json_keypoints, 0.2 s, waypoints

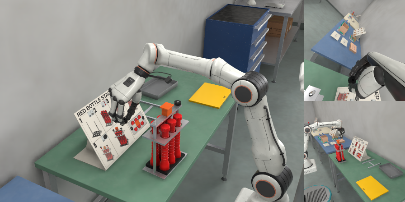R 661 83 295, 19 2 -98, 22 97 6, 20, tips 20 43 176, 34 84 178, 9 85 178, -14 61 80, -31 60 72. Base. Camera -76 1024 1052, 47 -73 -49, -84 -54 0
{"arm": {"points": [639.1, 81.0, 412.9, 657.1, 63.8, 293.9, 665.8, 102.7, 296.3], "thumb": [20.3, 43.3, 176.2], "index": [33.5, 84.4, 177.7], "middle": [8.9, 84.7, 178.0], "ring": [-14.0, 60.7, 79.6], "little": [-30.8, 59.8, 72.1]}, "base": [0.0, 0.0, 0.000]}

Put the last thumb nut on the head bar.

{"arm": {"points": [599.3, 49.6, 427.6, 616.7, 43.3, 308.4, 617.2, 68.6, 309.8], "thumb": [22.8, 73.1, 166.2], "index": [31.1, 69.9, 172.9], "middle": [8.2, 70.1, 171.8], "ring": [-14.1, 60.3, 79.5], "little": [-30.5, 59.4, 72.4]}, "base": [0.0, 0.1, 0.000]}
